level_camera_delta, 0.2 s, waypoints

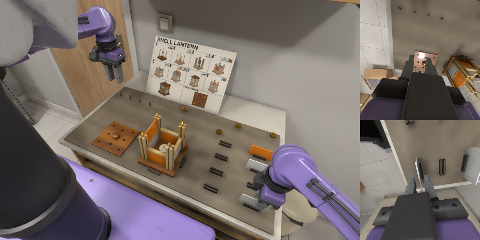R 262 556 212, 0 100 0, 41 0 91, 24. L -246 410 632, 0 100 0, 92 0 -40, 32. Base. Camera 626, 2 71 70, 100 -3 0

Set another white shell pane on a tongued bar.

R499506500500500500500 L500500500500500500500 B500500500
